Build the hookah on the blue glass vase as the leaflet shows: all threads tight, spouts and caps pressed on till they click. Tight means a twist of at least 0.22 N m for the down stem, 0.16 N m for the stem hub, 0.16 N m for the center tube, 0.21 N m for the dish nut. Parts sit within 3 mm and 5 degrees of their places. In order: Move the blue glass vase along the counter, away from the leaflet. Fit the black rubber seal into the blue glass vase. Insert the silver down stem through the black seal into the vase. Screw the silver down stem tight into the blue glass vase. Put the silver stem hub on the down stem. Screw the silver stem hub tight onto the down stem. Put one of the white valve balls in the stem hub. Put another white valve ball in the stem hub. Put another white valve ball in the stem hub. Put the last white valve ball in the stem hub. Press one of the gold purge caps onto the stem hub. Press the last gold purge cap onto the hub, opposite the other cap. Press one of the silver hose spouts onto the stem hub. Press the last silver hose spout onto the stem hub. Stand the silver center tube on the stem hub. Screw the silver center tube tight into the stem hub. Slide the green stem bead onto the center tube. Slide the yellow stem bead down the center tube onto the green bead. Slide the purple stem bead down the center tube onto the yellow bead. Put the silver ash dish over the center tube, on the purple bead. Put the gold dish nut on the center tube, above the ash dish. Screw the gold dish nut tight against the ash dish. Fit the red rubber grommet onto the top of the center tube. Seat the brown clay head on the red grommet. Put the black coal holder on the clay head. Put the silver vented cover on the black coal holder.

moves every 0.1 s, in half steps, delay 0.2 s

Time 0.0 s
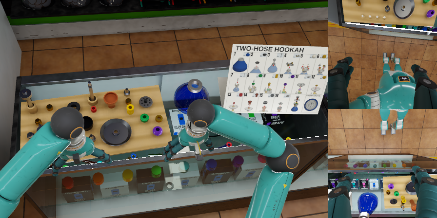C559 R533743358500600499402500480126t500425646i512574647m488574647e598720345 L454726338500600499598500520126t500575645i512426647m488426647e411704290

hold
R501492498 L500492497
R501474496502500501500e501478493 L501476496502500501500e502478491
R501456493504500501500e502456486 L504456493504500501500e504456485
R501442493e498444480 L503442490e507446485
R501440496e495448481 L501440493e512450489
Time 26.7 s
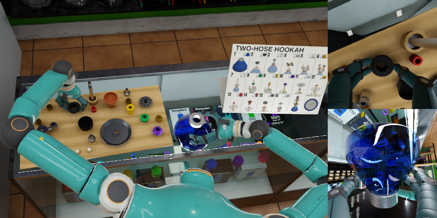C559 R549781404414542528469500405100t500444647i512568648m488554647e657765340 L426794428500600500597500477046t500532646i512468647m488469647e409718358

L500478500t500492498i500505499m500504499
L500476500t500487496i500507498m500507498
Li500508498m500508498
Lt500488497i500509498m500509498
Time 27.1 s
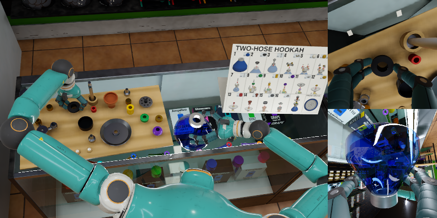C559 R549781404414542528469500405100t500444647i512568648m488554647e657765340 L426792428500600500597500477044t500531646i512470647m488470647e409718357

L500500503
Lm500510498
L500486500
L500460500
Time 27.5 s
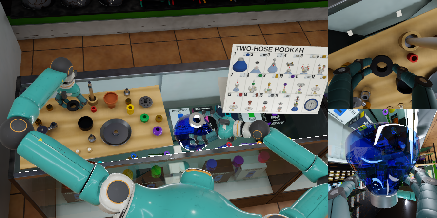C559 R549781404414542528469500405100t500444647i512568648m488554647e657765340 L426790428500600500597500477042t500530645i512470647m488470647e409717357

L515440497
L543432492e508480496
L571438486
L589452483
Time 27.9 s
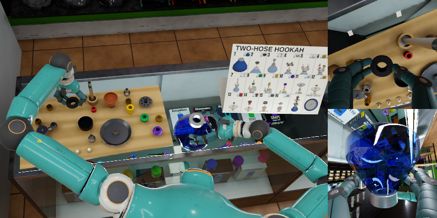C559 R549781404414542528469500405100t500444647i512568648m488554647e657765340 L427782428501600500597500477042t500530645i512470647m488470647e408716356

Rt500521499i500481502m500480499 L596470481
L598476482
L601482482
L602484481
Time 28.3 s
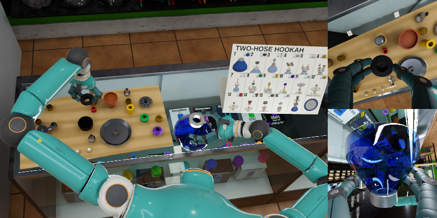C559 R549781404414542528469500405099t500444647i512567648m488553647e657764340 L445772424500600501597500477042t500530645i512470647m488470647e411712358

L602482481e533476535
L601482482e539470535
L601482482
L602482481
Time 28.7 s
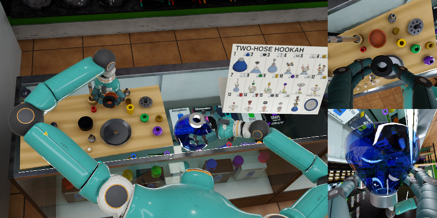C559 R549781403414542528469500405099t500444646i512566647m488553647e657764340 L467768420500600500597500477042t500530645i512470647m488470647e417708365

L602484481
L602484481
L600484479e566470536
L601482482
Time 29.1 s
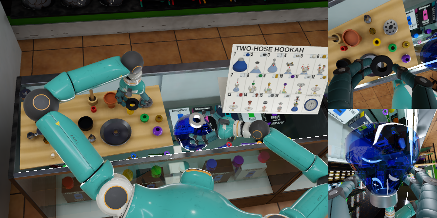C559 R549781403414542528469500405098t500444646i512566647m488553647e657764340 L489764415500600500597500477042t500530645i512470647m488470647e428703374

L601482482
L602482481
L602484481e582476524
L600486479e586476519
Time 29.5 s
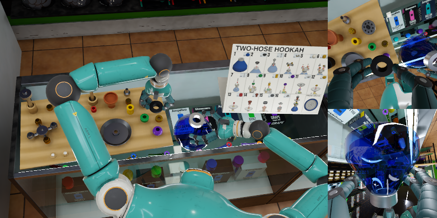C559 R549781403414542528469500405098t500444646i512566647m488553647e657765340 L511760411500600500597500477042t500530645i512470647m488470647e443697382

L599490481e585482516
L599502481e590492517
L588510485
L564522488
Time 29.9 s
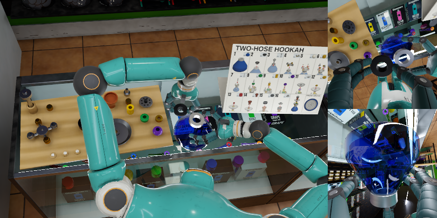C559 R549781403414542528469500405098t500444646i512566647m488552647e657765340 L533757406500600500597500477042t500530645i512470647m488470647e462692386

L536522494
L514512499
hold
hold
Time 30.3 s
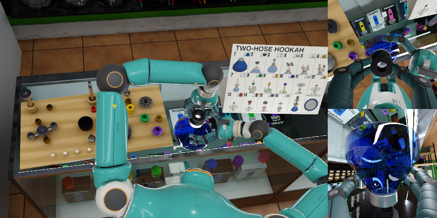C559 R549781403414542528469500405098t500444646i512566647m488552647e657764340 L547760403500600500597500477042t500530645i512470647m488470647e475693389

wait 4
L500500503
hold
hold
hold
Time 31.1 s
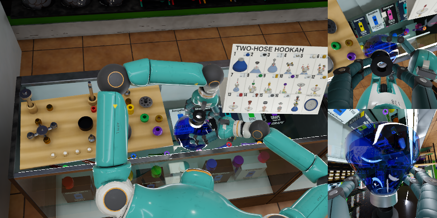C559 R549781403414542528469500405098t500444646i512566647m488552647e657764340 L548761403500600500597500477042t500530645i512470647m488470647e475693389

L495508503
L491514505
L493514505
L497510503
L499510502
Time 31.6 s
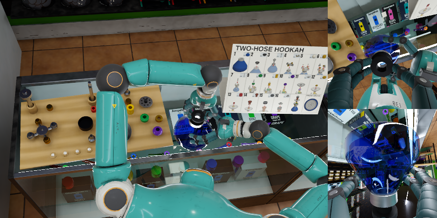C559 R549781403414542528469500405098t500444646i512566647m488552647e657764340 L546763404500600500597500477042t500530645i512470647m488470647e474694389

L500510500
L500508500500500500500
hold
hold
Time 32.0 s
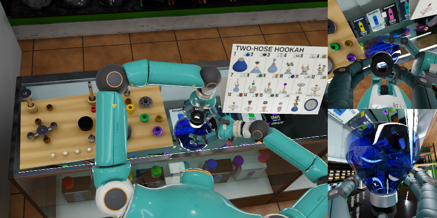C559 R549781403414542528469501405098t500444646i512566647m488552647e657764340 L546764404500600501597500477042t500530645i512470647m488470646e474694390

L500498500
L500492500
L500492500
hold
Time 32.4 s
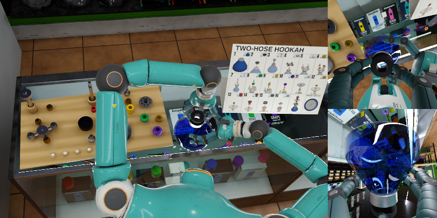C559 R549781403414542528469500405098t500444646i512566647m488552647e657764340 L546763404500600500597500477042t500530645i512470647m488470646e474694390

hold
hold
L499502502501500496500
L499506502501500493500t500490498i500510498
L499508502
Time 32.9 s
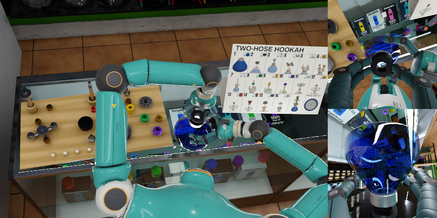C559 R549781403414542528469501405098t500444646i512566647m488552647e657764340 L546763404500600500597500477042t500530645i512470647m488470647e474694389

L500510503
hold
hold
hold
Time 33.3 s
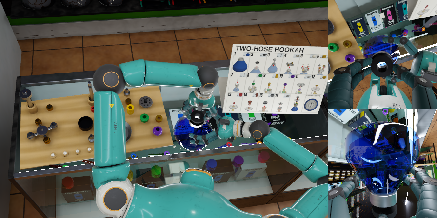C559 R549781403414542528469501405098t500444646i512566647m488552647e657764340 L546764404504600501597497477042t500530645i512470647m488471646e472695390

L500498500
L500490500
hold
L502496501
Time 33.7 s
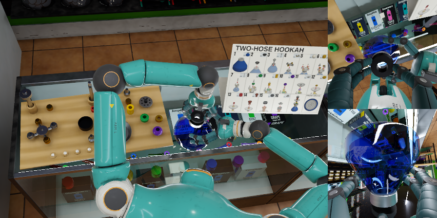C559 R549781403414542528469500405098t500444646i512566647m488552647e657764340 L546763404503600501597497477042t500530645i512470647m488471646e472695390

hold
hold
L499504502
L499508504
L499512504
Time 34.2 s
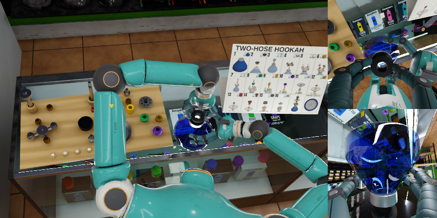C559 R549781403414542528469500405098t500445646i512566647m488552647e657764340 L546762404503600501597497477042t500530645i512470647m488471646e472694389

L500510503
L500508500
hold
L500504503500500500500
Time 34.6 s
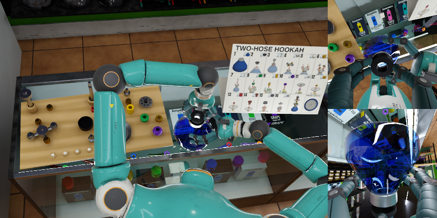C559 R549781403414542528469501405098t500444646i512566647m488552647e657764340 L546764404504600501597497477042t500530645i512471646m488471646e472695390

L500504503
hold
L500496503
L500490503
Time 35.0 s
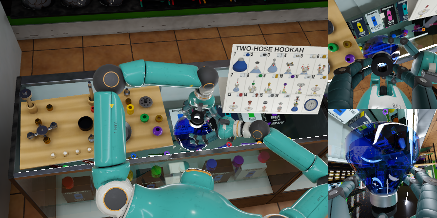C559 R549781403414542528469500405098t500444646i512566647m488552647e657764340 L546764404504600501597497477042t500530645i512471646m488471646e472695390

L499492502
L500496500
hold
hold
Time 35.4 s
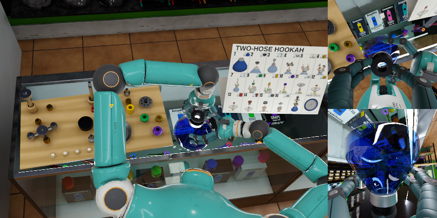C559 R549781403414542528469500405098t500445646i512566647m488552647e657764340 L546763404504600501597497477042t500530646i512471646m488471646e472695390

L502504501497500500500
L502508501493500499500e502502501
L500510500
L500510500
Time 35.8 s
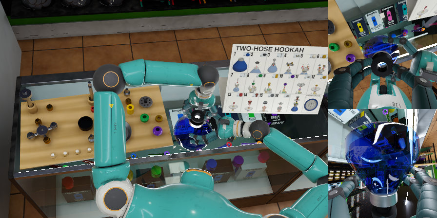C559 R549781403414542528469501405097t500445646i512566647m488552647e657764340 L546763404504600500597497477042t500530646i512471646m488471646e472695390

hold
hold
L499498502
L499492502
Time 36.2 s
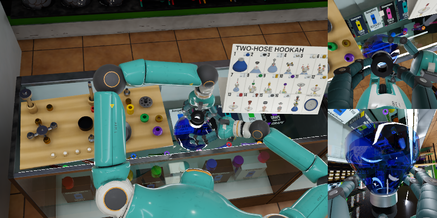C559 R549781403414542528469501405097t500445646i512566647m488552647e657764340 L546764404504600498597496478042t500530645i512471646m488471646e472695390

L500492500
hold
hold
L500500503
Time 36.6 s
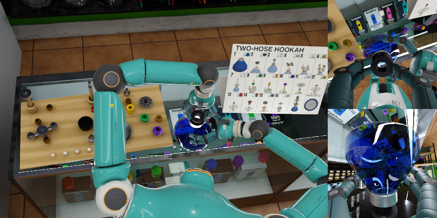C559 R549781403414542528469500405097t500445646i512566647m488552647e657764340 L546762404504600498597496477042t500530646i512471646m488471646e472695389

L500502503
L499506504
L497510503498500499500
L497510503
L499510502
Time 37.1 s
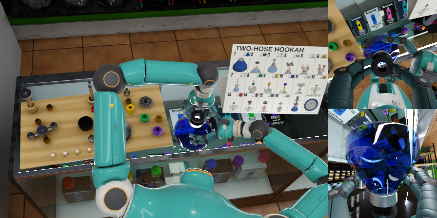C559 R549781403414542528469501405097t500445646i512566647m488552647e657764340 L546763404504600498597496477042t500530646i512471646m488471646e472695390

hold
hold
hold
L502510501
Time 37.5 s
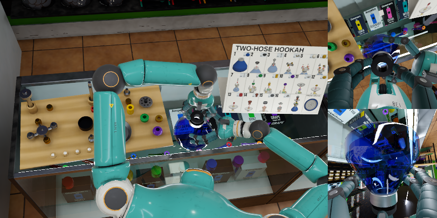C559 R549781403414542528469501405097t500445646i512566647m488552647e657764340 L546765404505600497597495478042t500530646i512471646m488471646e472696390

L502516501t500491498i500506498m500507498
Lt500497500i500502500m500502500
Lt500501500i500499500m500499500
L499502502t500502500i500498500m500498500
Lt500503500i500497500m500497500
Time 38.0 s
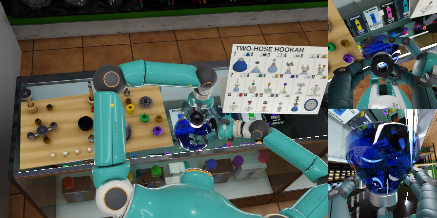C559 R549781403414542528469501405097t500445646i512566647m488552647e657764340 L546766404504600498597495477043t500531646i512470646m488471646e472696391

Lt500504500i500496500m500496500
Lt500508500i500493500m500493500
Lt500508499
hold
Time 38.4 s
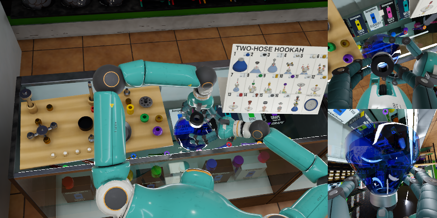C559 R549781403414542528469500405097t500445646i512566647m488552647e657764340 L546766404504600497597495477049t500534646i512468646m488468646e472696391

L497490503t500501500
L490470502
L468456504500498500500m500499500
L434458510500494500500
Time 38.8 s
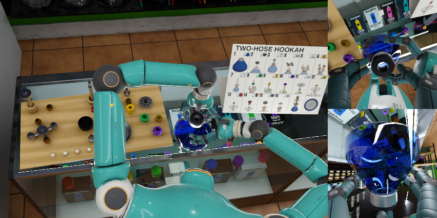C559 R549781403414542528469500405097t500445646i512566647m488552647e657764340 L546766404504600497597495478062t500541645i512462646m488462646e471696390

L409468513499490502500e421488473
L395480514500488503500
L391490516500486503500
L389496517499486502500
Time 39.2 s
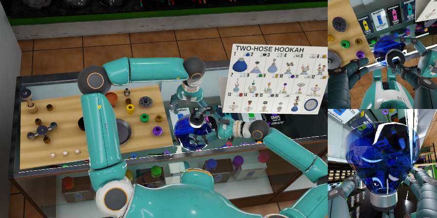C559 R549781403414542528469500405097t500445646i512566647m488552647e657764340 L533757406505600498598495482061t500540646i512462646m488462646e459694386

L388498516499486502500
L388498516502484501500e419518456
L391498516500484503500e425518453
L391496516500486503500e433520452
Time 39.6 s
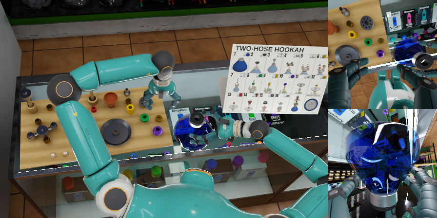C559 R549781403414542528469500405097t500445646i512566647m488552647e657764340 L509755409504600498600496492061t500540646i512462646m488462646e439697379

L389498517500486503500
L389496515500486503500
L389500515499486502500
L391498516500486500500
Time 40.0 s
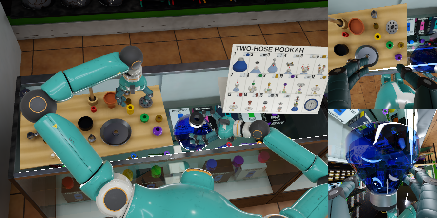C559 R549781403414542528469501405097t500445646i512566647m488552647e657764340 L485754413504600500600497503061t500540646i512462646m488462646e424701368

L389498517500486503500
L388498516500486503500
L391496516500484503500
L391498516500484503500
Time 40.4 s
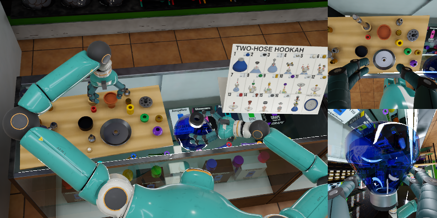C559 R549781403414542528469501405097t500445646i512566647m488552647e657764340 L461754416503600500599497514061t500540646i512462646m488462646e413708359

L391498516500486503500
L389498515500486503500
L389498515500486503500
L391498516499486502500
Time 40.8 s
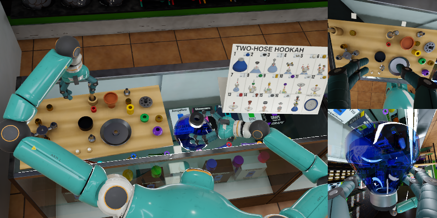C559 R549781403414542528469501405097t500445646i512566647m488552647e657764340 L437754419502600500597498525061t500540646i512462646m488462646e408712352

L391498516499486502500
L391500516500484503500
L391506516502486504500
L391514516500488503500e513494521
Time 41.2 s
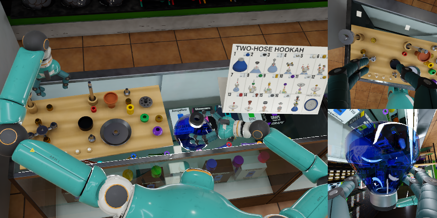C559 R549781403414542528469501405097t500445646i512566647m488552647e657764340 L412753422502600499594499535061t500540646i512462646m488462646e407713351

L408526514500490503500
L434532513
L462532508500498503500
L485514506502498501500
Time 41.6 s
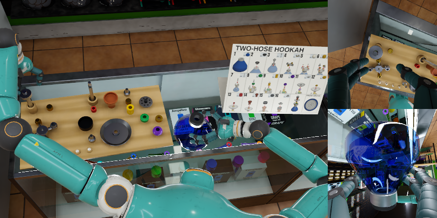C559 R549781403414542528469501405097t500445646i512566647m488552647e657764340 L390756425501600500590499544061t500540646i512462646m488462646e409713355

hold
hold
hold
hold
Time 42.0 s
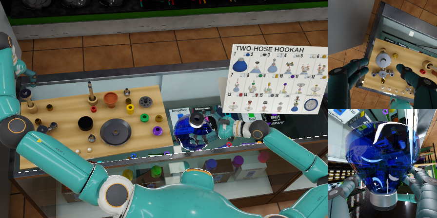C559 R549781403414542528469501405097t500445646i512566647m488552647e657764340 L385760425500600500589500545061t500540646i512462646m488462646e410714357

L505516504
L506530505
L505536504
L502536501t500496500i500504500m500504500
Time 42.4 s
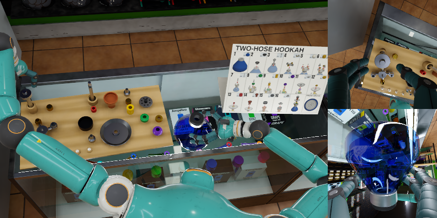C559 R549781403414542528469501405097t500445646i512566647m488552647e657764340 L385762426500600500589500545061t500540646i512462646m488462646e409714356

L500530500t500495500i500505500m500505500
L499522502t500495500
L500512503t500495500i500505500m500505500
Lt500495500i500505500m500505500
